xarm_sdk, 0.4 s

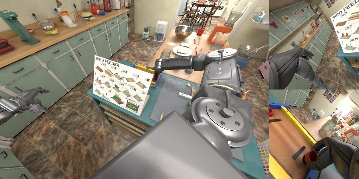R 485 -531 59, -1 0 -100, 59 -81 -1, 32, tips 12 16 104, 20 60 105, 5 61 105, -8 36 47, -18 35 42. L 532 172 236, 25 -7 -97, -93 25 -26, 81, tips 13 10 103, 18 -89 104, 3 -90 105, -11 -90 102, -24 -88 86. Base. Head -35 52. Camera 115 -44 602, 50 -35 -79, -57 -82 0
right.set_servo_cartesian([485.1, -531.1, 58.6, -179.7, 0.5, 36.1])
right.set_gripper_position(333)
right.move_thumb(11.7, 16.3, 104.3)
right.move_index(19.6, 59.5, 104.8)
right.move_middle(4.5, 61.4, 105.0)
right.move_ring(-8.1, 36.1, 46.7)
right.move_little(-18.2, 35.0, 42.4)
left.set_servo_cartesian([532.3, 171.5, 236.2, -165.0, 0.1, -105.0])
left.set_gripper_position(850)
left.move_thumb(12.7, 10.3, 103.3)
left.move_index(17.7, -89.1, 104.2)
left.move_middle(3.3, -89.5, 105.2)
left.move_ring(-10.5, -90.1, 102.1)
left.move_little(-23.7, -87.9, 85.7)
base.move(0.0, 0.0, 0.0)
head.move(-35.0, 52.0)

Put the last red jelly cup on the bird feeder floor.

right.set_servo_cartesian([485.7, -531.2, 48.5, -179.7, 0.6, 36.1])
right.set_gripper_position(178)
right.move_thumb(12.5, 34.1, 100.4)
right.move_index(18.7, 52.0, 103.0)
right.move_middle(4.5, 52.5, 102.2)
right.move_ring(-8.2, 36.2, 46.5)
right.move_little(-17.8, 34.2, 43.0)
left.set_servo_cartesian([532.2, 171.5, 236.2, -165.0, 0.1, -105.0])
base.move(0.0, -0.2, 0.0)
